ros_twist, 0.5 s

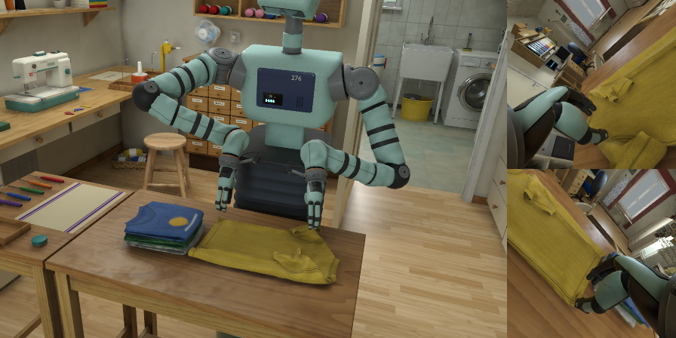R 350 -105 62, 0 0 -100, 100 -3 0, 36, tips 12 15 105, 18 64 106, 4 63 105. L 393 159 79, 14 4 -99, -95 -28 -14, 37, tips 12 -14 105, 18 -64 105, 4 -64 105. Base. Camera 1459 247 689, -89 -22 -40, -26 96 5

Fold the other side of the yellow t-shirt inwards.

right_twist: {linear: {x: -0.010, y: -0.001, z: -0.051}, angular: {x: 0.00, y: 0.00, z: 0.00}}
right_gripper: {position: 0.036}
right_thumb: {thumb_x: 0.000, thumb_y: 0.000, thumb_z: 0.000}
right_index: {index_x: 0.000, index_y: 0.000, index_z: 0.000}
right_middle: {middle_x: 0.000, middle_y: 0.000, middle_z: 0.000}
left_twist: {linear: {x: -0.095, y: 0.018, z: -0.032}, angular: {x: -0.07, y: 0.22, z: 0.10}}
left_gripper: {position: 0.037}
left_thumb: {thumb_x: 0.000, thumb_y: 0.000, thumb_z: 0.000}
left_index: {index_x: 0.000, index_y: 0.000, index_z: 0.000}
left_middle: {middle_x: 0.000, middle_y: 0.000, middle_z: 0.000}
cmd_vel: {linear: {x: 0.000, y: 0.000}, angular: {z: 0.000}}
